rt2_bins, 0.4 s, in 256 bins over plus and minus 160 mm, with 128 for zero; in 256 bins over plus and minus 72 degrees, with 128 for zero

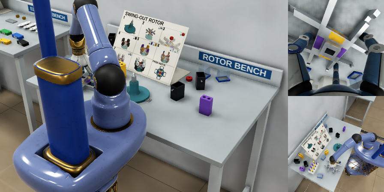R 364 456 16, 0 1 -100, -10 99 1, 128, tips 0 -73 146, 62 36 147, -62 36 147. Base. Camera -790 -745 943, 69 49 -53, 57 -82 -1

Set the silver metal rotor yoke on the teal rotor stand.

0 128 128 127 128 128 128 50 128 134 128 122 124 128 134 124 128 128 128 128
